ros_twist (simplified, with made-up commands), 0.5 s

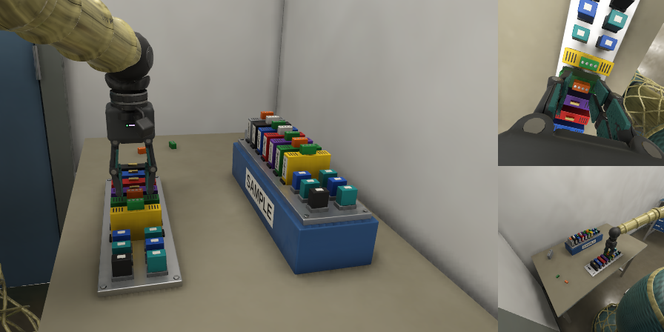R 524 -194 108, 0 0 -100, -100 -4 0, 42. Base. Camera 542 -950 435, 24 90 -37, 97 -24 5

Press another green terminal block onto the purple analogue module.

twist: {linear: {x: 0.024, y: 0.123, z: 0.024}, angular: {x: 0.00, y: -0.01, z: -0.43}}
gripper: {position: 0.046}
cmd_vel: {linear: {x: 0.000, y: 0.000}, angular: {z: 0.000}}
